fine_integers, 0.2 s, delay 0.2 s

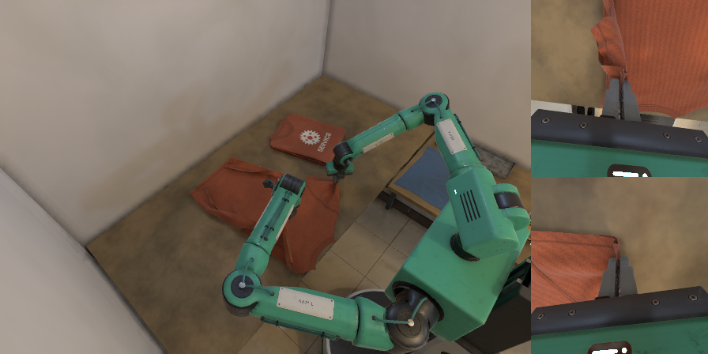R 580 -265 41, 7 -7 -99, -69 -72 0, 3. L 568 139 191, 12 13 -99, -12 -98 -14, 3. Base. Camera 152 611 1242, 45 -44 -78, -73 -69 -3
57981,-26522,4074,28700,-11595,1446,334,56821,13856,19072,-29980,1856,-1627,332,0,0,0

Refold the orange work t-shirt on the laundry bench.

57970,-26517,4020,28689,-11606,1457,53,57108,7607,16412,-29498,4521,-1855,18,1,-1,-1
